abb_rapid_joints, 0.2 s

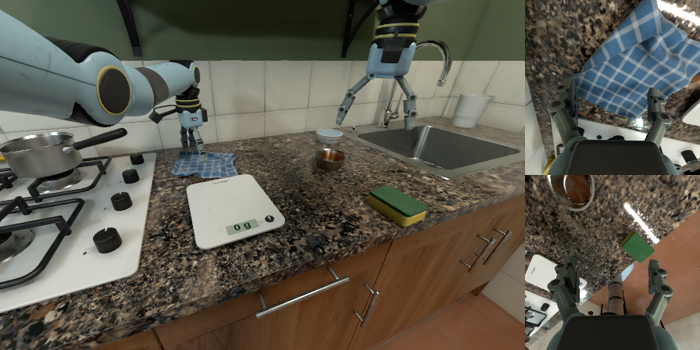R joints 87 -22 10 -2 -96 22, 642 6 170, 0 0 -100, 0 -100 0, 104. L joints 63 22 31 9 -93 -49, 627 482 28, 2 3 -100, -51 -86 -4, 104. Torso joints 494. Head 24 29. Camera 156 38 289, 80 36 -48, 41 -91 0
T_ROB_R: MoveAbsJ [87.2,-21.9,10.3,-1.5,-96.4,21.8], vmax, fine, tool0;
T_ROB_R: g_MoveTo 104.0;
T_ROB_L: MoveAbsJ [63.2,21.6,30.9,8.6,-92.7,-49.0], vmax, fine, tool0;
T_ROB_L: g_MoveTo 104.0;
Set_torso [493.8];
Set_head [24.2,28.7];

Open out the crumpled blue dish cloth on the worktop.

T_ROB_R: MoveAbsJ [87.1,-21.9,10.4,-1.5,-96.5,21.8], vmax, fine, tool0;
T_ROB_L: MoveAbsJ [60.1,21.7,42.1,10.1,-99.8,-40.9], vmax, fine, tool0;
